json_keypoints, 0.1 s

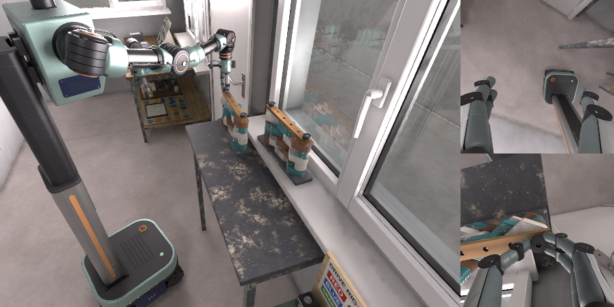R 676 -79 203, 0 0 -100, 52 86 0, 19, tips 0 -18 145, 12 17 147, -12 18 146. L 424 328 123, 0 0 -100, 0 -100 0, 126, tips 0 75 145, 12 -74 147, -12 -74 147. Base. Camera -112 -1030 782, 51 59 -62, 76 -65 0
{"right": {"points": [676.0, -78.7, 322.7, 666.1, -95.7, 202.8, 686.1, -62.6, 202.7], "thumb": [0.0, -18.2, 145.3], "index": [11.5, 17.3, 146.5], "middle": [-11.5, 18.0, 146.5]}, "left": {"points": [424.2, 327.7, 242.8, 424.1, 254.5, 122.9, 424.1, 400.6, 122.7], "thumb": [0.0, 75.1, 145.4], "index": [11.5, -74.1, 146.5], "middle": [-11.5, -74.1, 146.5]}, "base": [0.0, 0.0, 0.000]}

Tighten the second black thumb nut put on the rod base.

{"right": {"points": [675.6, -78.1, 322.5, 665.1, -85.0, 202.6, 685.4, -72.3, 202.5], "thumb": [0.0, -5.8, 140.7], "index": [11.5, 8.4, 143.4], "middle": [-11.5, 8.9, 143.3]}, "left": {"points": [423.9, 327.5, 243.1, 423.9, 254.3, 123.2, 423.9, 400.4, 123.0]}, "base": [-0.1, 0.1, 0.000]}
